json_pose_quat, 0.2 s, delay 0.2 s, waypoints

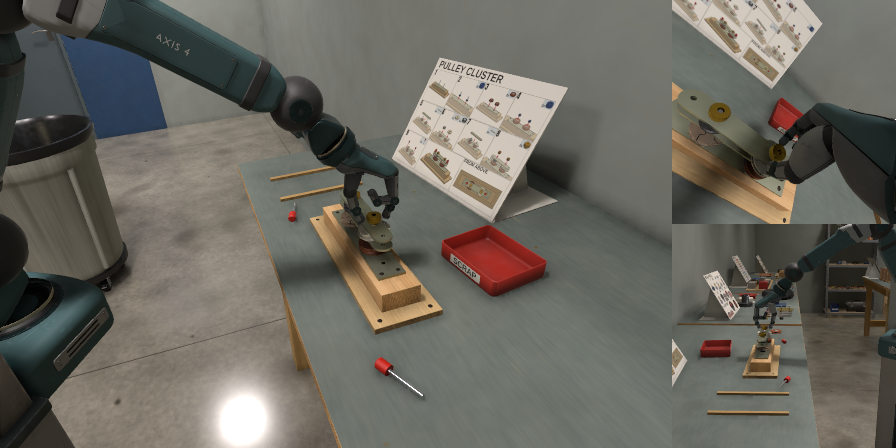R 323 -507 133, 0 0 -100, 43 -90 0, 18, tips 15 24 124, 15 70 126, 6 43 74. Base. Camera -323 -593 505, 84 20 -51, 19 -98 -7
{"arm": {"position": [0.323, -0.507, 0.133], "rotation": [0.000, 0.975, 0.223, 0.001], "gripper": 0.018, "thumb": [0.015, 0.024, 0.124], "index": [0.015, 0.070, 0.126], "middle": [0.006, 0.043, 0.074]}, "base": [0.000, 0.000, 0.000]}

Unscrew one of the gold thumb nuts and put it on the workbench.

{"arm": {"position": [0.324, -0.507, 0.135], "rotation": [-0.003, 0.975, 0.222, -0.001], "gripper": 0.013, "thumb": [0.015, 0.028, 0.124], "index": [0.015, 0.065, 0.126]}}
